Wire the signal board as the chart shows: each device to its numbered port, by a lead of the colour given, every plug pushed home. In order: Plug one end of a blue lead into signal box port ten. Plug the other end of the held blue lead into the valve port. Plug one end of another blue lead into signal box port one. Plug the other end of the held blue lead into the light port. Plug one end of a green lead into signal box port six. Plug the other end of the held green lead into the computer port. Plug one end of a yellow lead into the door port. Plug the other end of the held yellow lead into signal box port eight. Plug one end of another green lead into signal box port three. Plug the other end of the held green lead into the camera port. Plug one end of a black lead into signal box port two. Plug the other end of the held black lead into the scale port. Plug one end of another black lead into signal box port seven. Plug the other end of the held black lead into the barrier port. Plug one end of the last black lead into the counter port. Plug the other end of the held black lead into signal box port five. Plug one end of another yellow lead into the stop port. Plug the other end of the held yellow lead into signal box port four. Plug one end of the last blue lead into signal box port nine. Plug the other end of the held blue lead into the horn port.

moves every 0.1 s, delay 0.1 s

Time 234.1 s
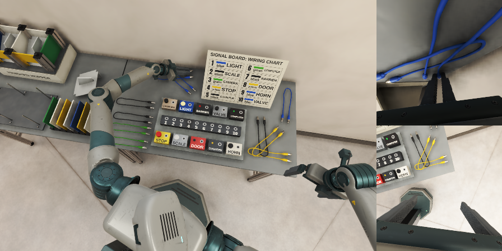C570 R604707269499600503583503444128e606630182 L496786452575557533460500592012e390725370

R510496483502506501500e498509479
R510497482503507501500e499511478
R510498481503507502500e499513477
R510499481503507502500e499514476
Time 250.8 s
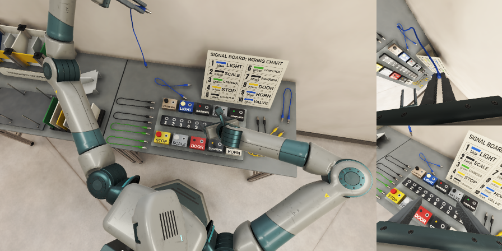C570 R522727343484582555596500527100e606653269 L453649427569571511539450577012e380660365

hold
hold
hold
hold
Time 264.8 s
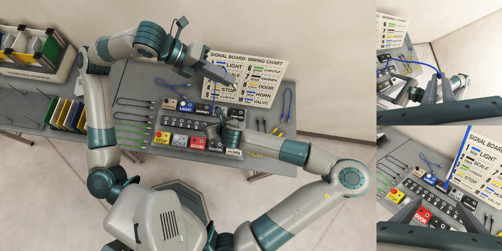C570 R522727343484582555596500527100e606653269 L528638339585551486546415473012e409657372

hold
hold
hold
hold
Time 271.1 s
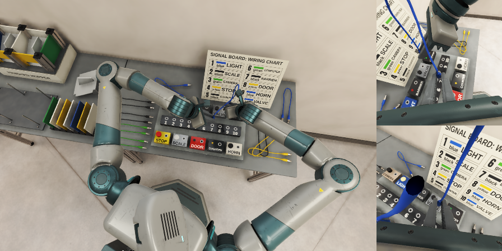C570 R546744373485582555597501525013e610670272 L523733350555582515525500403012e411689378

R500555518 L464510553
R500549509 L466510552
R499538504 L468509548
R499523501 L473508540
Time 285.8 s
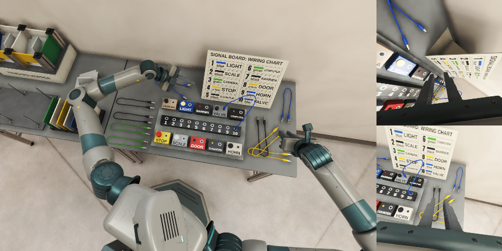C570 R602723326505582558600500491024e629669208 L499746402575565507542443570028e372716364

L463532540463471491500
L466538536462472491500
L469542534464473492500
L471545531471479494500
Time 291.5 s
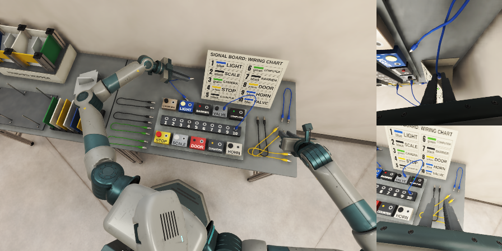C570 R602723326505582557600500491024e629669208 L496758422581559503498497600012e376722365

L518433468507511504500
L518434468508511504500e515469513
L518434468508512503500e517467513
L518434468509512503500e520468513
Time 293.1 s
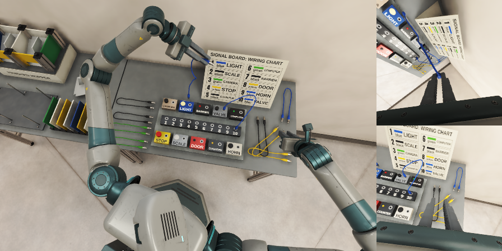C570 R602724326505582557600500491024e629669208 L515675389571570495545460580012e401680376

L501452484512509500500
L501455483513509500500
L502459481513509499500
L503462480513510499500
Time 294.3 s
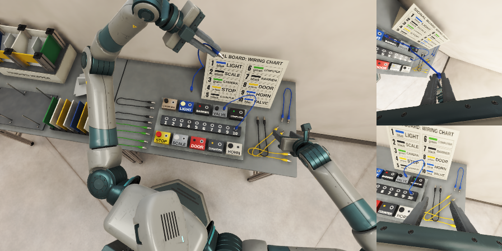C570 R600724327505582558600500492064e629669209 L519641370573569502563433540012e413657372

R435502513499492500500e493482543 L505491475511510496500
R428502514500491500500e491481548 L505494475510510496500
R425502514500490500500e488482553 L505497475510510496500
R423503514500489500500e485483557 L505499475510510496500
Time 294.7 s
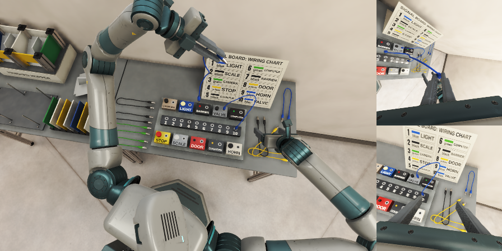C570 R581724331500582557600500500100e627663221 L521638362576565502563426524012e414656372

R423503514500489500500e482484560 L506500474509510495500
R423503515500489500500e478485562 L506501474509511495500
R423502515500490501500e475488563 L506501475508511495500
R424503514500490501500e471489562 L505501476508511495500
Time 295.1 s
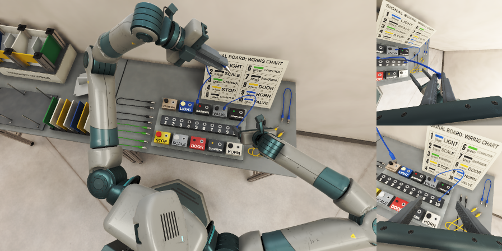C570 R557726336494582557599499511100e622657240 L524638354579562500561421509012e415657373

R426502514500490501500e469491560 L505500477508511495500
R432503512501490501500e468493555 L504500477508511495500
R443502510501492500500 L504500479508511495500
R457501507501494500500 L503500481507511495500
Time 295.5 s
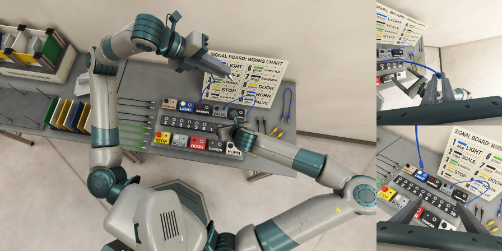C570 R533727341488582555598500522100e612653260 L525639347582557496557418494012e416660373

R473500504 L502500483506510495500
L502500485506510495500
L502500487505509496500
L501499489504508496500
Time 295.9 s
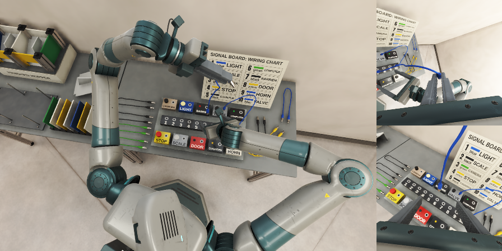C570 R522727343485582555596499527100e606652269 L526639342584553490551416482012e416663375

L501499491503506497500
L500500494502505498500
hold
hold
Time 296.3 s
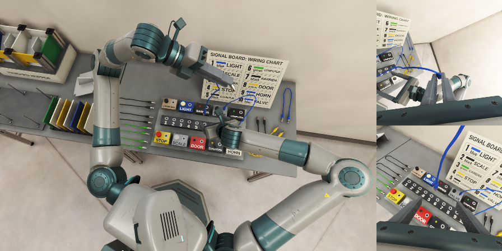C570 R522727343485582555596500527100e606652269 L527639339585550486546415475012e417666375

hold
L500499498501500500500
hold
hold
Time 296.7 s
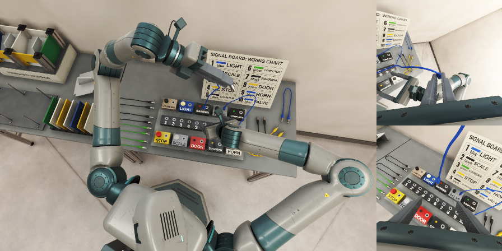C570 R522727343485582555596500527100e606652269 L526639339585550485546415474012e417666375

hold
hold
hold
hold
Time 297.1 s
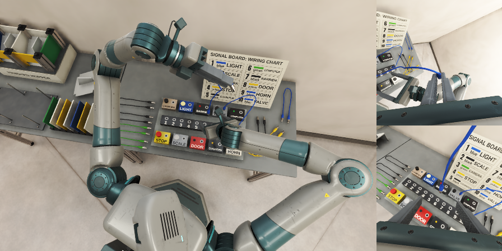C570 R522727343485582555596500527100e606652269 L527639339585550485546415473012e417666375

hold
hold
hold
hold
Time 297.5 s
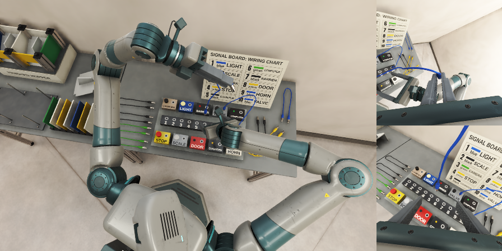C570 R522727343485582555596500527100e606652269 L527639339585550485546415473012e417666375

hold
hold
hold
hold
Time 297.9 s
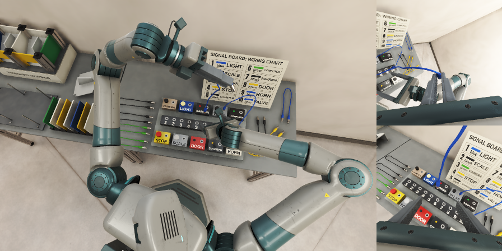C570 R522727343485582555596500527100e606652269 L527639339585550485546415473012e417666375

hold
hold
hold
hold
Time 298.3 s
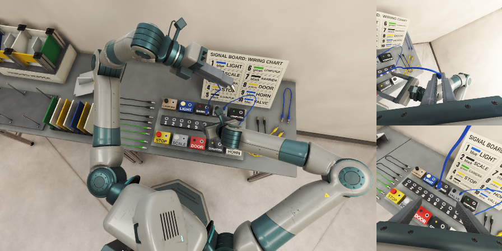C570 R522727343485582555596500527100e606652269 L527639339585550485546415473012e417666375

hold
hold
hold
hold
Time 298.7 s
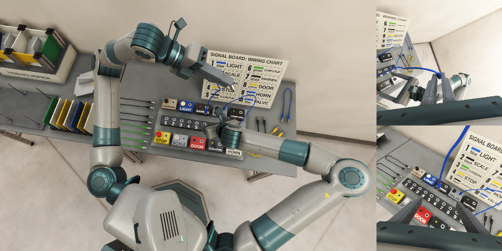C570 R522727343485582555596500527100e606652269 L527639339585550485546415473012e417666375

hold
R496501506
R493503514
R487505527
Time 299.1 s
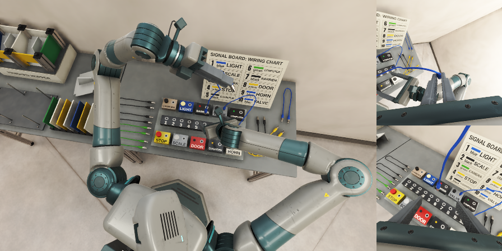C570 R522727344485582555596500527100e606652269 L527639339585550485546415473012e417666375

R484506536 L499499499
R485504536
R488502530
R493500518
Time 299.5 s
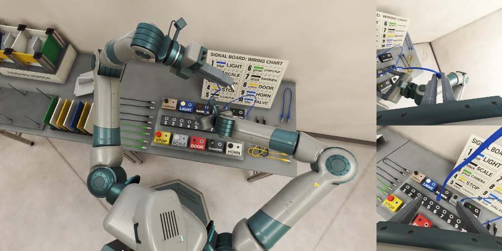C570 R517729355485582555596500527100e600654277 L526639339585550485546415473012e417666375

hold
hold
R500498499501500501460
R500499499500500501460
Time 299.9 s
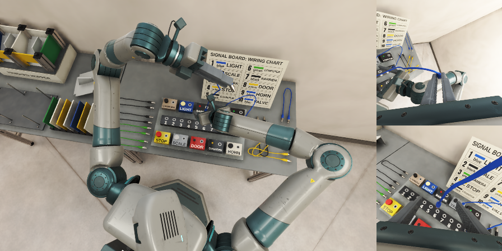C570 R516729359485582555596500527099e598655281 L526639339585550485546415473012e417666375

R500499499500500500460
R500499499500500500460
R500499499500500500460
R500499498500500500481
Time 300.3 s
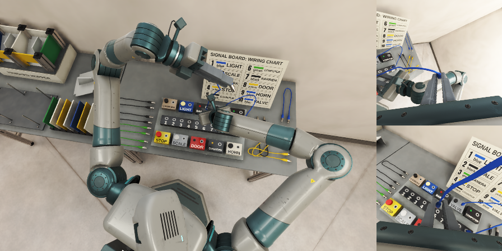C570 R516729359484582555596500527013e598655281 L526639339585550485546415473012e417666375

hold
hold
R500499499
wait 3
R504500500 L499508499503501501500
R509502502 L498518500506502501500
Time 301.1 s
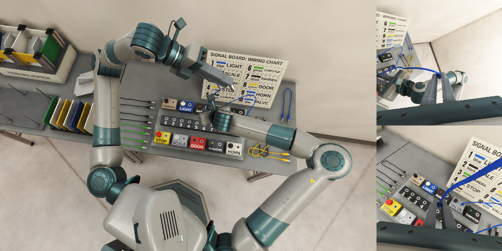C570 R516729359484582555596500527013e598655281 L526639339585550485546415473012e417666375

R516504504e508505493 L496531502511503503500
R522507506e511507491 L495541503515505504500
R527508508501501500500 L494549503519507506500
R530509509 L494554503521508507500
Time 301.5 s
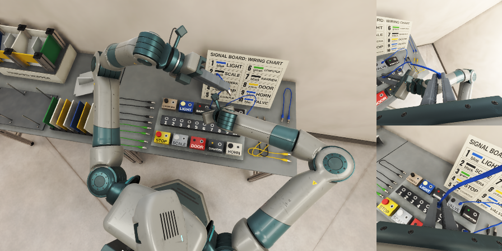C570 R521731360484582555596500527013e600656279 L525649340583554488547421461012e416670376

R531509508 L494557503521508508500e491518503
R533510507500501500500 L494558504522509508500
R533509504 L493558504521510508500
R533509501 L492558504521510509500
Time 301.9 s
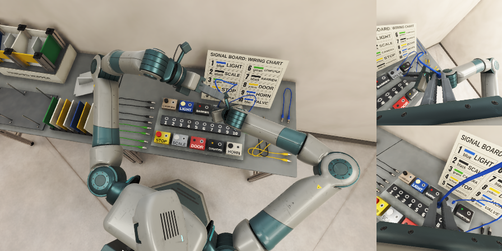C570 R531735363485582555596500526013e605660275 L523668342578563495548436439012e413675377

R531508495 L493558504521510509500
R528508491500501500500 L494557503521511509500
R523506489 L495558502520511510500
R517504490 L497558501519512510500
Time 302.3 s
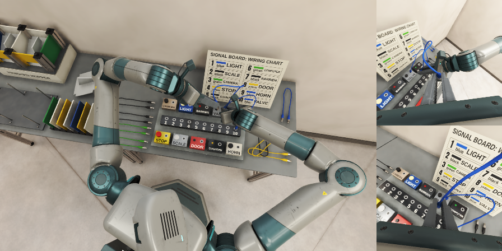C570 R541737362485582555597500526013e611664269 L521687343571570502544457421012e411682378

R510502493 L499558500519512511500
L502558498519512511500
L506557496518513511500e520513501
L511556493517513511500e525514502
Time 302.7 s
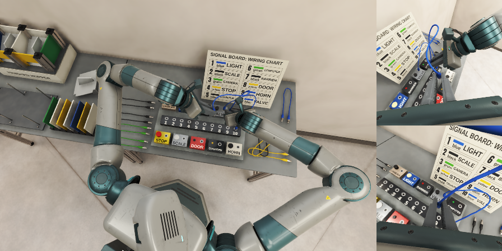C570 R544738361485582555597500525013e614665265 L521706344563577509537480409012e413688379

L515554490514511510500
L518552487511508507500
L518545488507505504500
L515535489
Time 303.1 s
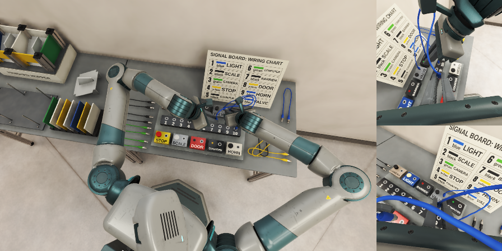C570 R545738360485582555597500525013e614665265 L527724341556582514527498404012e422693379

L509521493
hold
hold
hold
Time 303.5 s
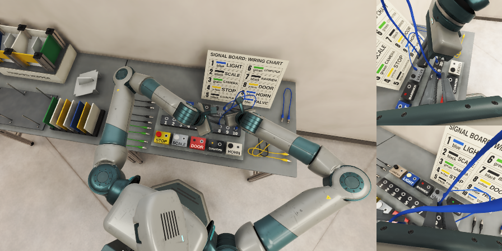C570 R545739360485582555597500525013e614665265 L530731339556582514525500403012e428698379

hold
R496491501 L492500504500499500500
R493481503 L482501510500498500500
R487466506e488479506 L468503519500496500500
R480456510e483472509 L456504527500494501500
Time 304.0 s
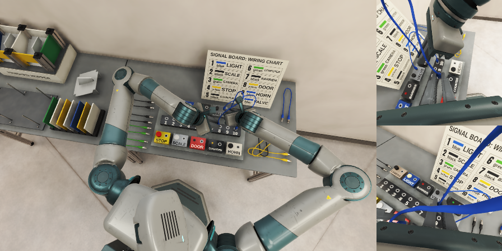C570 R544737361485582555597500525013e613664265 L528731340556582515526500403012e425699379

R470453516e476470517 L446505533500493501500
R460457522501500500500e468473527 L440505537500492501500
R451472527 L438506539500492501500
R445488530 L437506540500491501500
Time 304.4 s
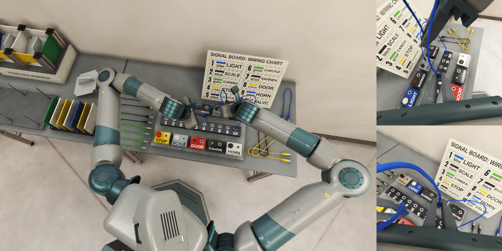C570 R536723366485582555597500525013e606654270 L513733350554582519533500405012e406700378

R444506531 L438506539500491500500
R446521531501500500500 L438506539500491500500
R449532529 L438507538500491500500
R453540526e461523543 L438506539501491500500
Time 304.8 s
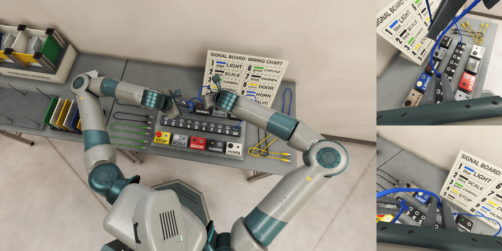C570 R518722376485582556597500525013e593653284 L493735363552582523541500409012e379702370

R458546523e464528539 L438506539501491501500
R462551521e466533536 L439505538501492500500
R468556519502500501500e471539532 L441505537501492500500
R475560517 L445505534500492500500
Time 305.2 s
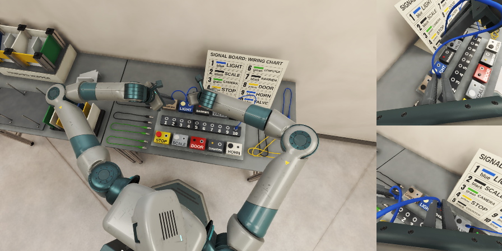C570 R504736385485582556597500525013e580661298 L473738377549582528550500413012e357700357

R484561513 L454504529501493500500
R491559509 L466502521
R497550506 L479501513
R499539503
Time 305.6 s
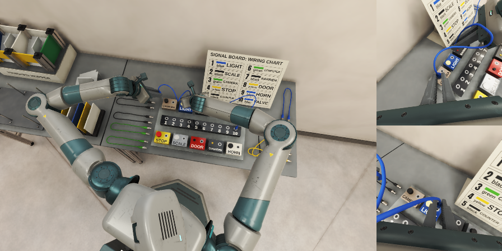C570 R497756390485581557597500525013e574674306 L457740387547582532556500417012e343697346

R500523501 L497499501500499500500
R500511499
hold
hold
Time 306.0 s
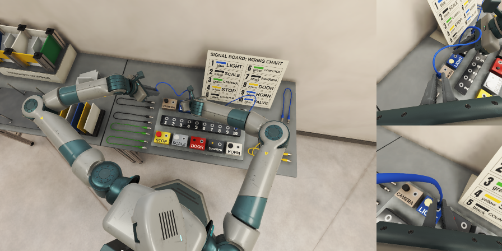C570 R497766391485581557597500525013e573682307 L454740389547582533557500418012e341697344

hold
R501504497
R502509495
R502512496
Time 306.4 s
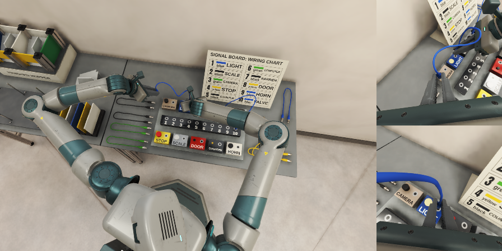C570 R497767391485581557597500525013e573682307 L454740389547582533557500418012e341697344

R501511498
R500508500
R500506501
R500505500
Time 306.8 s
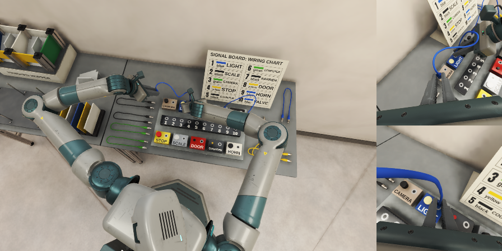C570 R497771391485581557597500525013e573685308 L454740389547582533557500418012e342697344

R500504499
R500504498
hold
hold
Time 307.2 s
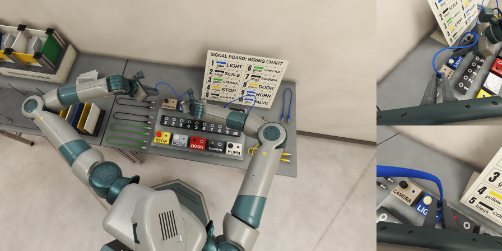C570 R497772391485580557597500525013e573686308 L454740389547582533557500418012e342697344

hold
R500506498
R500510498
R500513498
R500515498
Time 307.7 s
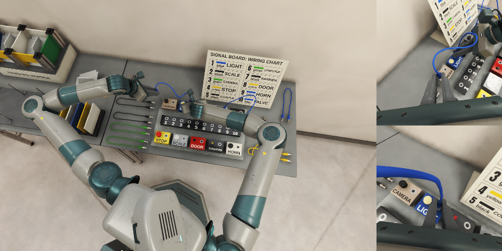C570 R497773391485580558597500525013e573687308 L454740389547582533557500418012e342697344

hold
hold
hold
R500503498
R500497498
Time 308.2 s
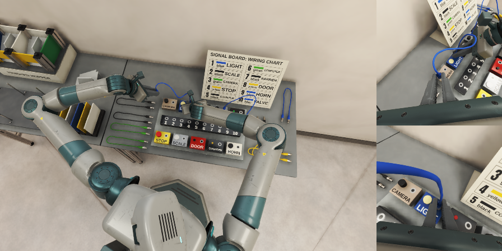C570 R497774391485580558597500525013e573689308 L454740388547582533557500418012e342697344

R500496498
R500495498
hold
hold
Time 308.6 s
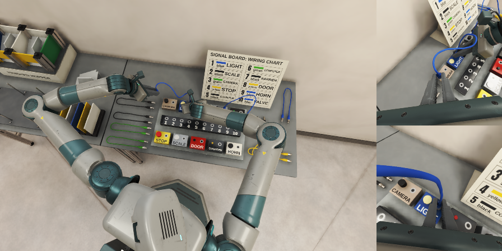C570 R497774391485581557597500525013e572688308 L454740389547582533557500418012e342697344

hold
hold
R500501498
R500507498
R500508498
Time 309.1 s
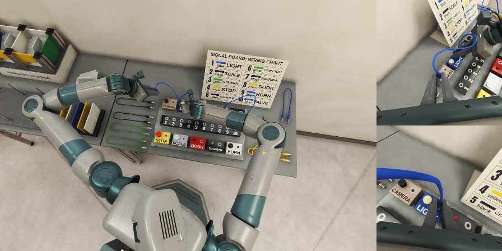C570 R497774391485581557597500525013e572687308 L454740389547582533557500418012e341697344

hold
R500505498
R500502498499500500511 L501500498500501500500
R500501498 L503501490500503500500
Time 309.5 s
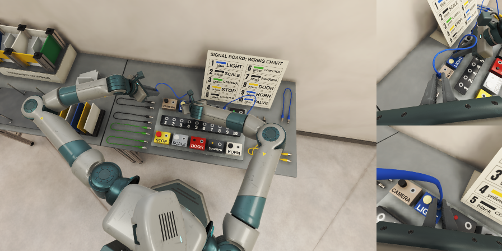C570 R497774391485580558597500525013e572688308 L454740388547582533557500418012e342697344

R500499497 L506502479500506500500
R502490493 L510504463500510500500
R504481486 L514508450500514500500
R507470477 L517521447500517500500
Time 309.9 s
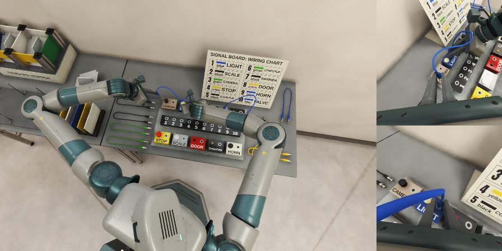C570 R497773390485581557597500525024e573688308 L456741382549582530551500414012e341697343

R509462469 L518536452499519500500
R511454464499500500500 L516549467499519500500
R514448462e521455479 L512555482500517499500
R516444462 L508550492500512499500
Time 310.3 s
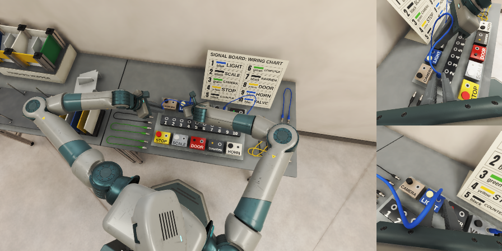C570 R500761381485580557597500525024e578680304 L461753368554582519533500406012e341699343

R518442463 L505540496
R520442464499499499500 L503524498
R522443465
R522444466498500499500
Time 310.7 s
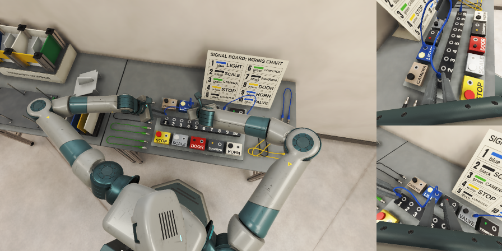C570 R505743370485581557597500525024e586664295 L463765367556581514525499403012e342703343

R520448468
R516456474
R513467480e511477476
R508480487 Le502498502
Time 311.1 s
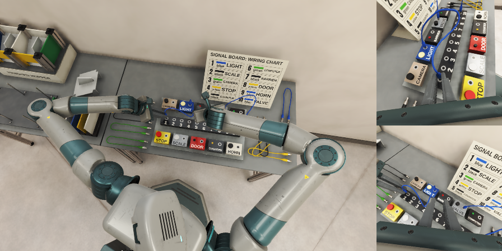C570 R511727361486582556597499525024e593652284 L463766367556582514525500403012e342704343

hold
L500499499
hold
hold
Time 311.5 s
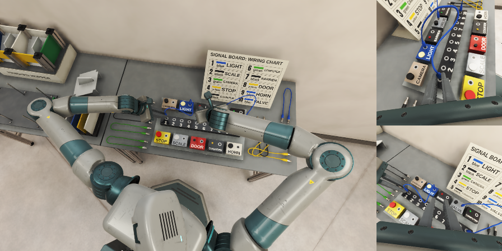C570 R513724359486582556597500525024e594648280 L463766367556582514525500403012e342703344

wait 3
R501499498
hold
hold
L501504499
L500508499
L500511499
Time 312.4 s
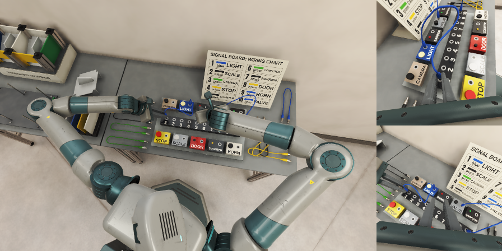C570 R513724358486582556597500525024e594648280 L463767367556582514525500403012e342703344

L500510499
L500508498
L501506499
L501505499
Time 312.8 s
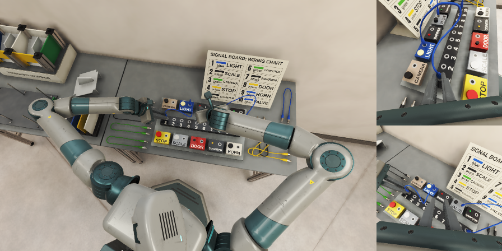C570 R513724358486582556597500525024e594648280 L463770367556582514525499403012e342704344

L501504499
L500504499
hold
hold
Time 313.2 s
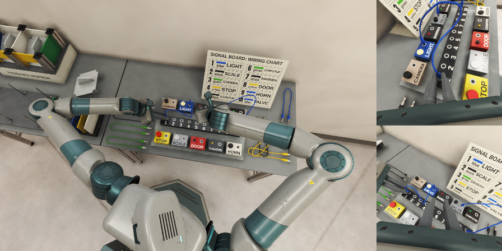C570 R513723358486582556597500525024e594648280 L463771367556581514525500403012e342705344

hold
hold
L500504499
L500508499
L500512499
